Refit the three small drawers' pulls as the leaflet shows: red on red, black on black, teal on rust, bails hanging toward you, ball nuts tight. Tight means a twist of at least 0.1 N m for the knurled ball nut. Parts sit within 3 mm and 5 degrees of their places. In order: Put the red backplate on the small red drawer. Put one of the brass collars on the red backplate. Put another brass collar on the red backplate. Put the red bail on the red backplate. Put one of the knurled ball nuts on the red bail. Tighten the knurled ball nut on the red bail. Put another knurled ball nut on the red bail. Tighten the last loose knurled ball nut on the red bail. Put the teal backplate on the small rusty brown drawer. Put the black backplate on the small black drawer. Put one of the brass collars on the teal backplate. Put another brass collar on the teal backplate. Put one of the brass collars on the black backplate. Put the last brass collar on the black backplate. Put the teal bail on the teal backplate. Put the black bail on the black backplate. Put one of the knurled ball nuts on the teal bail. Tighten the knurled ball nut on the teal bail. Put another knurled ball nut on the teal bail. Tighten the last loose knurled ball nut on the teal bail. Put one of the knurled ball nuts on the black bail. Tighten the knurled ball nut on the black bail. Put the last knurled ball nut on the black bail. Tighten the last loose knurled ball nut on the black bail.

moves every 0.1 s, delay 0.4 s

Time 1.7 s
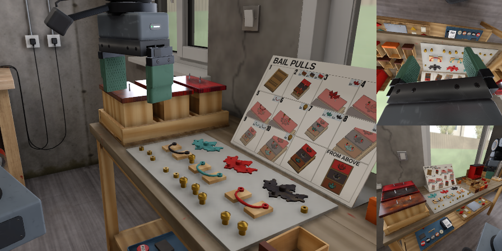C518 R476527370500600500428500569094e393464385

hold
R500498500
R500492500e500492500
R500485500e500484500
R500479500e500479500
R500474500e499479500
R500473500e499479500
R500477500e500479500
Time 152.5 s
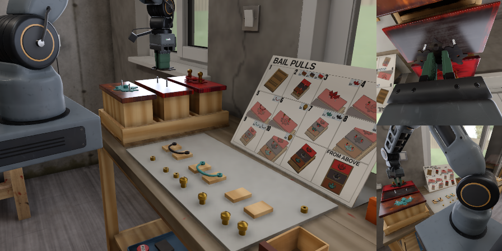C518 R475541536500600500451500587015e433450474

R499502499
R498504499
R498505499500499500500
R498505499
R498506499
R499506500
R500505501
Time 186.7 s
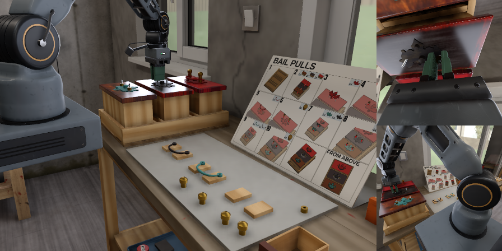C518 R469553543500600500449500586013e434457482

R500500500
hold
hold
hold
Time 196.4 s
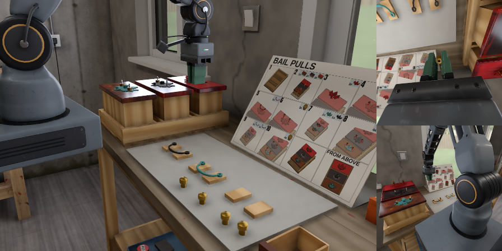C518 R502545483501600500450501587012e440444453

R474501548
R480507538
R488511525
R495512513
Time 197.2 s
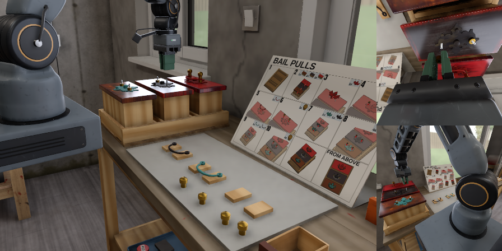C518 R479542526501600500449501586012e434448470

R500502500
R500502500
hold
hold
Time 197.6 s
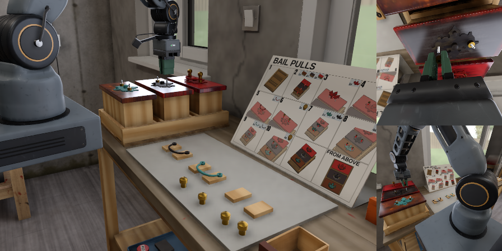C518 R479545527501600500449500586012e435449471

hold
R500500499
R500502499
R500505499
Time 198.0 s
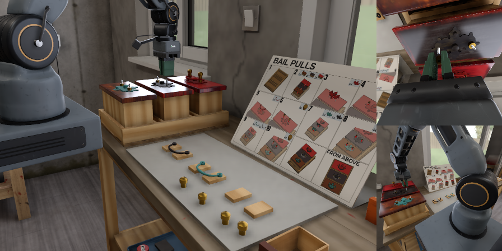C518 R478546527501600500449500586012e435449471

R500506499
R500506499
R500505500
R500505500
R500505500
R500505500
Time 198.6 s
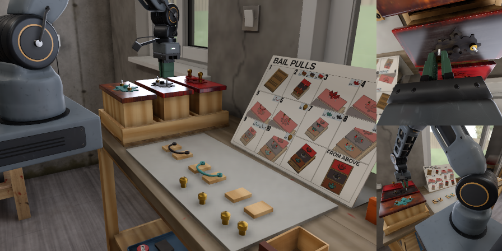C518 R478548527500600500449500586012e435450472

R500505500
R500505500
R500505499
R500506499
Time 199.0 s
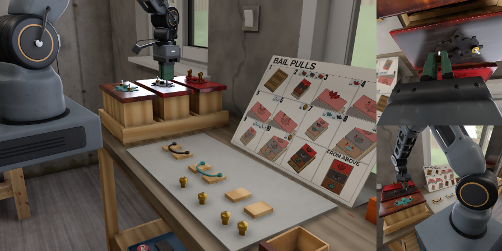C518 R478550527501600500449500586012e436450473

R500506500
R500506500
R500506500
R500504500
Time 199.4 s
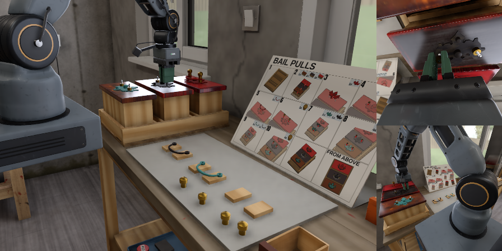C518 R478552527501600500449500586012e436451473

R500502500
hold
hold
R500501500500500501515
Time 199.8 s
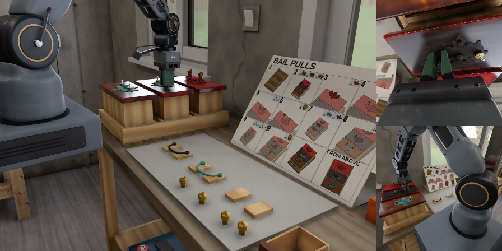C518 R479555527500600500449500586012e437452474

R500501500500500501509
R500501500500500500500
hold
R500497500
R500493500
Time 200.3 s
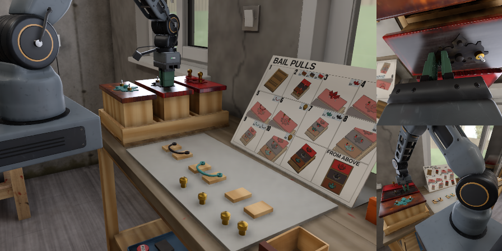C518 R478555527500600500449500586013e437452474

R501486499
R501478497
R503474490500500500540
R507475480500500500540
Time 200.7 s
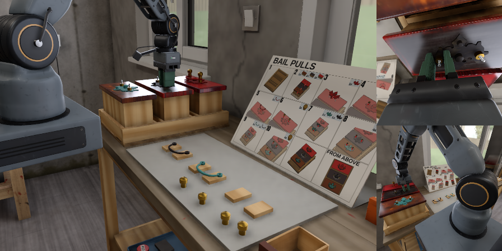C518 R478555527500600500449500586021e437452474

R513481467500500500540
R517488454500500500540
R519494445500501500540
R520498441499501500540
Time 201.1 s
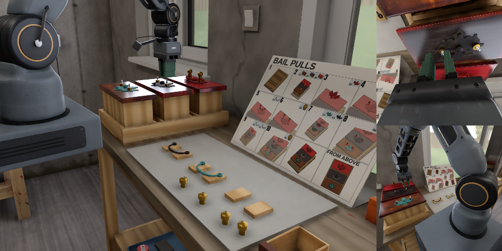C518 R479546524500600500449500586021e435449471

R521503441499500500540
R521509442499500500540
R520516444500500500539
R519522445
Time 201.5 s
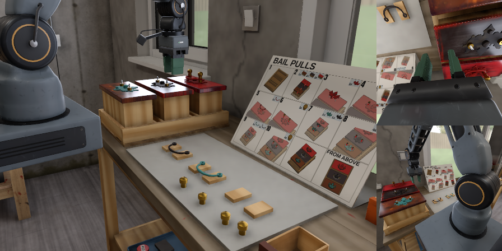C518 R485541507500600501449499586037e434443460

R519528447499501500500
R520532447
R519535448
R518534448
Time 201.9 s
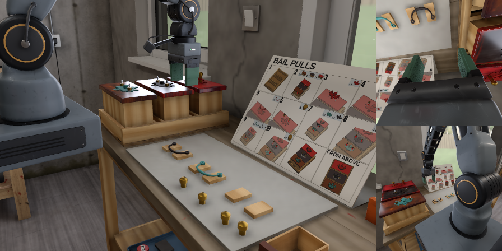C518 R494546480500600501449499586078e435441451

R518533450
R518533452
R517534456
R514534463
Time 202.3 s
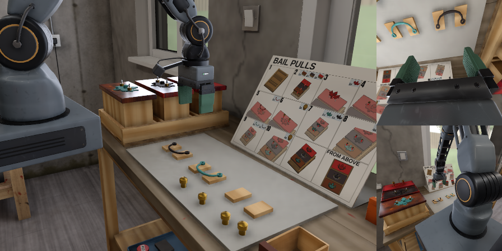C518 R501557461500600500450499587094e445445445

R510531474
R506526486
R503519494
R501510498
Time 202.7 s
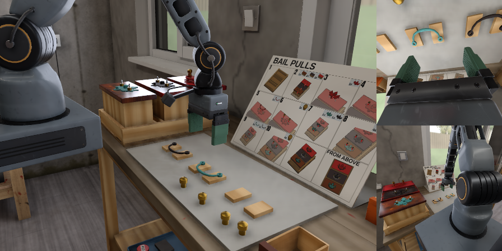C518 R508572439500600500450499587094e457453438

R500504499
hold
hold
hold
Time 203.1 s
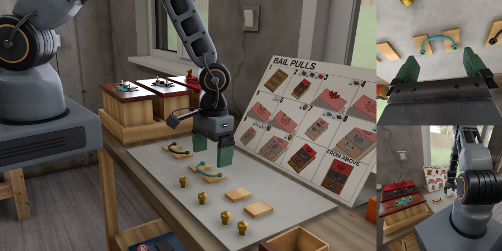C518 R510582433500600500450500587094e465460434

R500504500500501500500
R499508499
R499513499
R499514499
R499512499
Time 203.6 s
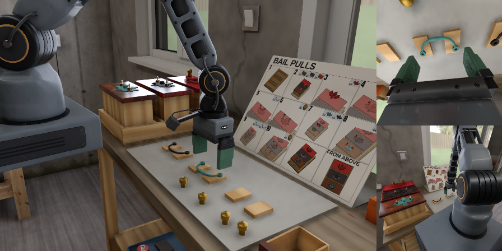C518 R510583433500600500450500587094e465461434

R500507499
hold
hold
R500500500500500500460
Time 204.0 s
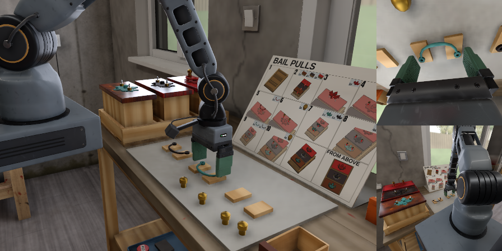C518 R510588433500600500451500587094e468464433

R500500500500500500460
R500500500500500500460
hold
R500500500500500500460
R500500500500500500490
R500500500500500500490
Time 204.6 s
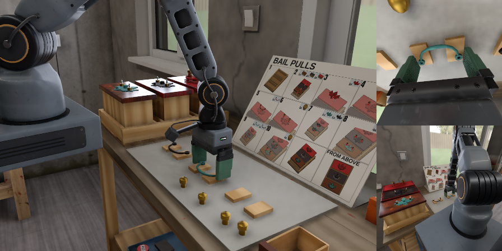C518 R510589433500600500451500587094e469465433

R500500500500500500490
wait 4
R500496500
R499491501
R495482506
R490474512
R483466522
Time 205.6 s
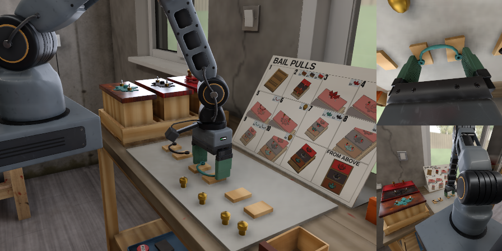C518 R510589433500600500451500587089e469465433

R476462531
R470461538
R468462542
R467462544
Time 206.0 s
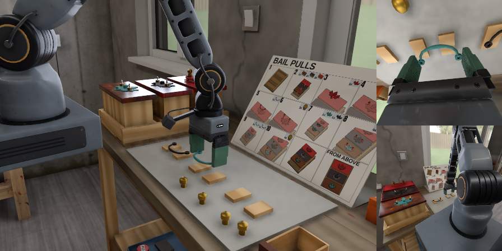C518 R507580436500600500451500587089e464459435

R468463543
R467461542
R466460542
R465463543501501501500
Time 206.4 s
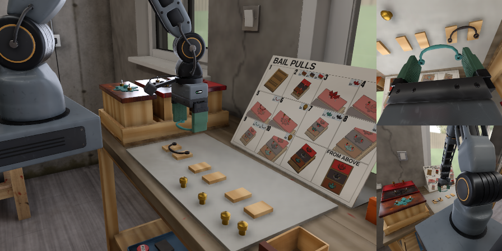C518 R495564452501600500451501587089e449447442

R465469544
R464477547
R462485549
R459492551
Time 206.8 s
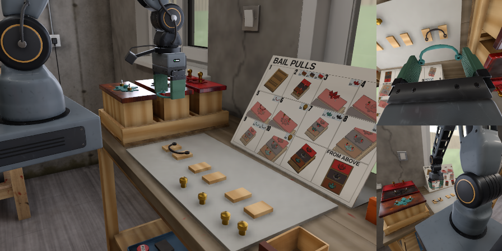C518 R483550468501600500451501587089e430438445

R458496551
R459500550
R462503548
R469507540
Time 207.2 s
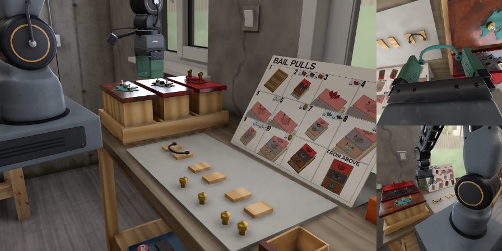C518 R468540487501600500452500588089e419435445

R477509529
R486512518
R493513509
R498511504
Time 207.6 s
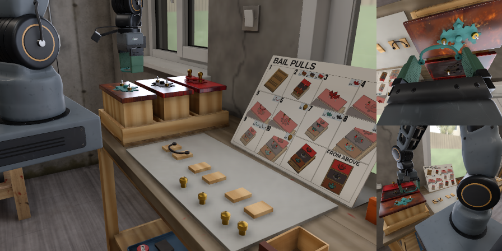C518 R452539508500600500452500588089e417436452

R499508501
R500505500
R501503500
R501502500
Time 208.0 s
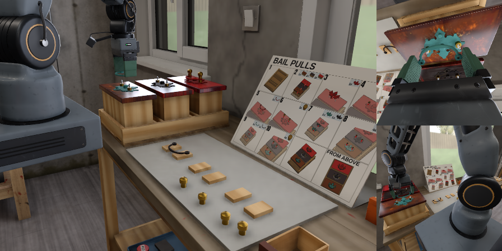C518 R445544517500600500452500588089e417438459

hold
hold
R500500500
hold
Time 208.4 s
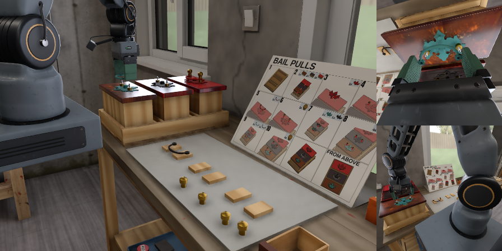C518 R445546517500600500452500588089e418439460

hold
R500501501
R499502502
R498504503
R498504503
R499504502
R500503502
R500504501
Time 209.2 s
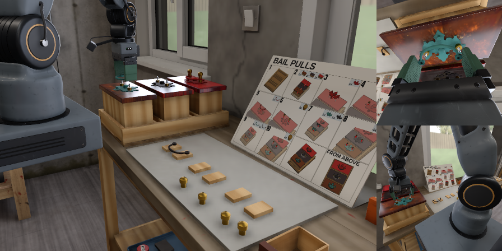C518 R445547517500600500452500588089e418439461

R500505500
R500505499
R500505500
R500505500
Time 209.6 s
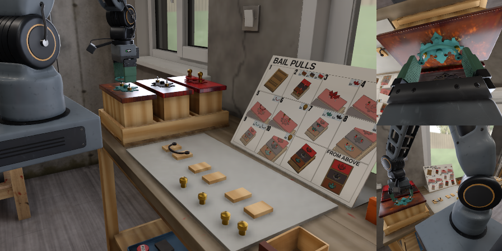C518 R444549518500600500452500588089e419440463

R500505500
R500505500
R500505500
R500504500
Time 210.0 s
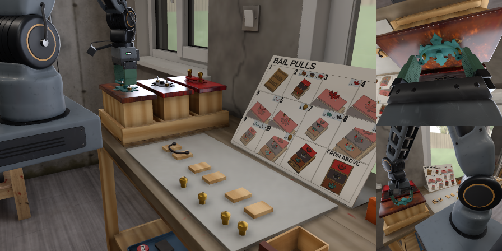C518 R444551518500600500452500588089e419441464

hold
hold
R500500500
hold
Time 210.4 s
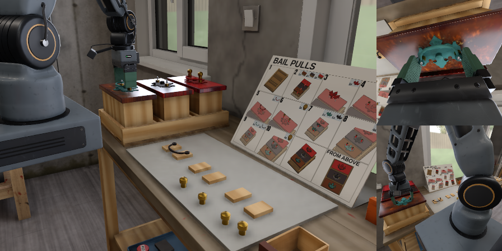C518 R444553518500600500452500588089e420441465

hold
hold
R500500500500500500514
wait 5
R500499500
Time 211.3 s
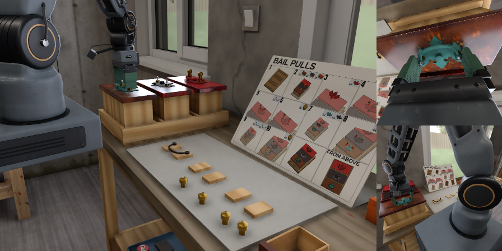C518 R444553518500600500452500588089e420441466

R500495500
R501489499
R504480496
R510475490
R519477480
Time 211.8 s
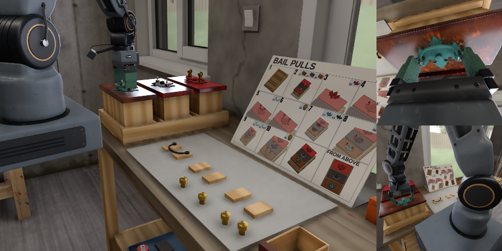C518 R444553518500600500452500588094e420441466

R530483469
R539490461
R544496455
R545500453
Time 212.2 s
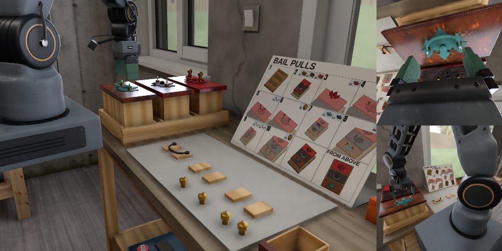C518 R447544516500600500452500588094e418439460

R544504453
R542509455
R538518458499499499500
R533531464
